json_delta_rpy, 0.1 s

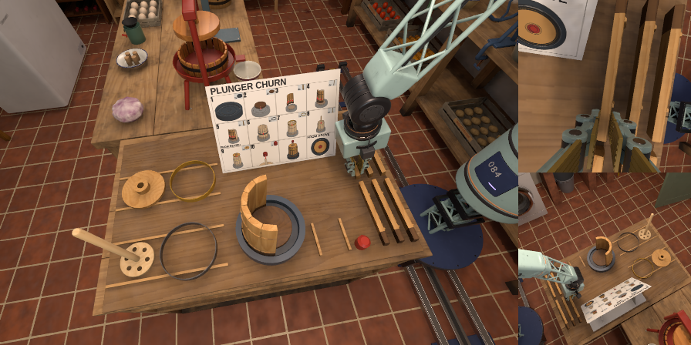R 625 -88 872, -27 -1 -96, -96 0 27, 15. Camera 1009 292 1593, -6 -50 -86, -99 16 -2

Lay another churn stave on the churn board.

{"arm": {"position": {"x": -0.7, "y": -0.5, "z": 0.0}, "rotation": {"roll": 0.0, "pitch": 0.1, "yaw": 0.0}, "grip": 0.17}}
